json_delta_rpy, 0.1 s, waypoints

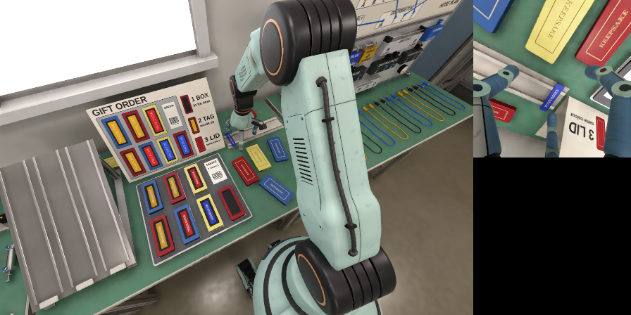R 490 -90 891, 0 0 -100, 3 100 0, 105, tips 0 -61 147, 52 30 147, -52 30 147. Base. Head -28 56. Camera 35 177 1516, 49 -26 -83, -47 -88 0

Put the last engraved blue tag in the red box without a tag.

{"arm": {"position": {"x": 45.3, "y": -2.7, "z": -15.1}, "rotation": {"roll": 0.0, "pitch": -0.2, "yaw": 0.0}, "grip": 0.80, "thumb": {"thumb_x": 0.0, "thumb_y": -4.1, "thumb_z": 0.0}, "index": {"index_x": 3.8, "index_y": 2.4, "index_z": 0.0}, "middle": {"middle_x": -4.0, "middle_y": 2.0, "middle_z": 0.0}}, "base": {"forward": 0.0, "left": 0.1, "turn_left": 0.0}, "head": {"pan": 0.2, "tilt": 0.0}}
